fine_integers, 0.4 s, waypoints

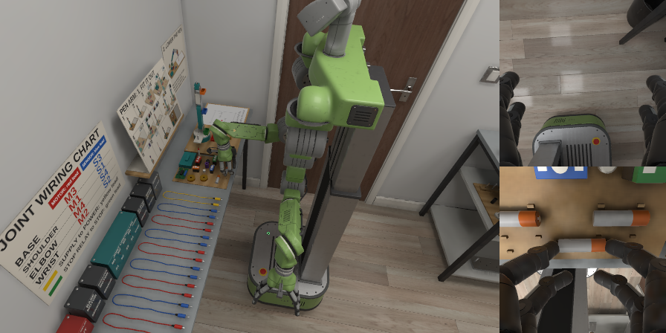R 380 -118 12, -17 0 -99, 1 -100 0, 45, tips 18 -31 147, 18 31 146, -18 20 145, -18 -20 145. L 88 490 22, 3 34 -94, 100 -9 0, 126, tips 18 74 147, 18 -74 147, -18 -74 147, -18 74 147. Base. Camera 157 902 1082, 8 -70 -71, -99 -16 4
37978,-11820,1206,31301,201,-2625,4512,1828,-3059,14671,1842,3053,14646,-1842,1971,14482,-1842,-1978,14476,8764,49050,2156,-21243,-19404,-3746,12610,1842,7399,14658,1842,-7405,14655,-1842,-7405,14655,-1842,7407,14654,0,0,0

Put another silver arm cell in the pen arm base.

37932,-11821,1471,31314,226,-2664,3046,1830,-2316,14540,1842,1866,14438,-1842,1958,14487,-1842,-1966,14482,8844,49013,2173,-21352,-19293,-3729,12610,1842,7401,14657,1842,-7407,14654,-1842,-7407,14654,-1842,7409,14653,8,-12,2
